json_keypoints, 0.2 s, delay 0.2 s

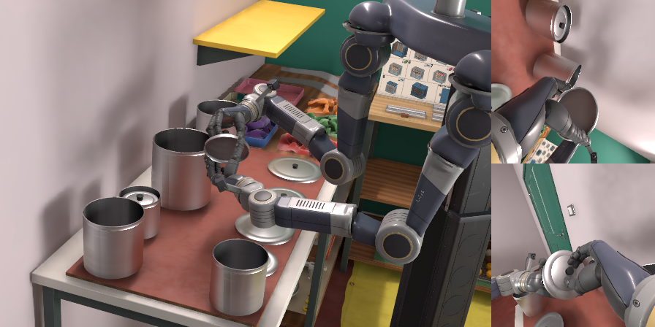R 387 -294 273, 26 83 -49, 93 -8 35, 26, tips 15 26 124, 24 67 125, 6 67 125, -10 40 66, -21 39 59. L 402 -274 263, -20 -82 54, -45 57 69, 96, tips 15 18 121, 21 -107 124, 4 -106 125, -12 -103 122, -28 -101 104. Base. Camera 896 1106 910, -34 -84 -42, -94 33 9
{"right": {"points": [355.6, -394.0, 332.4, 365.4, -292.5, 265.0, 408.2, -296.3, 281.3], "thumb": [15.0, 26.2, 124.4], "index": [23.6, 67.2, 125.3], "middle": [6.5, 67.2, 125.1], "ring": [-9.8, 40.0, 66.0], "little": [-21.3, 39.1, 59.4]}, "left": {"points": [425.4, -175.5, 197.6, 375.5, -240.7, 302.5, 428.0, -306.4, 222.6], "thumb": [15.0, 17.8, 120.9], "index": [20.7, -106.7, 123.7], "middle": [3.9, -106.4, 125.4], "ring": [-12.5, -103.4, 121.7], "little": [-28.2, -101.1, 104.0]}, "base": [0.0, 0.0, 0.000]}

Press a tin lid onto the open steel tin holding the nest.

{"right": {"points": [355.3, -393.8, 332.6, 369.8, -292.7, 267.1, 403.2, -295.7, 279.8], "thumb": [15.0, 31.2, 124.4], "index": [23.6, 62.7, 125.3], "middle": [6.5, 62.7, 125.1], "ring": [-9.9, 40.1, 65.6], "little": [-20.9, 39.0, 58.8]}, "left": {"points": [425.4, -175.5, 197.7, 375.9, -241.2, 302.0, 427.6, -305.9, 223.4], "thumb": [13.6, 5.7, 123.9], "index": [19.0, -97.0, 126.6], "middle": [4.3, -100.7, 126.1], "ring": [-11.5, -99.5, 122.6], "little": [-28.1, -101.2, 103.7]}, "base": [-0.1, 0.0, 0.000]}
